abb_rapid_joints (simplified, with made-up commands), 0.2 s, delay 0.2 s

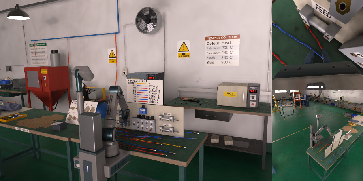R joints -18 29 -3 110 48 21 -70, 596 211 889, 36 35 -87, 69 -72 -1, 28. Torso joints 455. Base. Camera -1316 -1062 1625, 85 50 -16, 50 -87 -3
MoveAbsJ [-18.5,28.7,-2.9,110.0,47.6,20.7,-69.7], v10, fine, tool0;
g_MoveTo 28.1;
Set_torso [454.8];
Set_base [0.0,0.0,0.0];

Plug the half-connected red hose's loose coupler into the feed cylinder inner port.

MoveAbsJ [-18.5,29.3,-2.5,109.4,47.5,20.8,-70.0], v20, fine, tool0;
Set_base [-0.1,0.0,0.0];
